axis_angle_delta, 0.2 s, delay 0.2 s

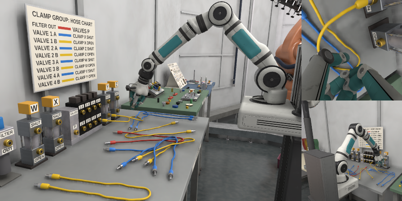R 720 52 88, 39 -1 -92, 32 -94 15, 26, tips 0 -20 147, -20 7 93, 12 16 146, -13 18 147, 12 4 124. Base. Camera 123 1132 393, 40 -89 -22, -91 -42 1

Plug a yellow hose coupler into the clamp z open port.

position: -1.8 0.1 -0.1; rotation: -0.40 0.21 0.89 15.8; gripper: 2.6; thumb: 0.0 0.0 0.0; index: 0.0 0.0 0.1; middle: 0.0 0.0 0.0; ring: 0.0 0.0 0.0; little: 0.0 0.0 0.0
base: 0.0 0.0 0.0
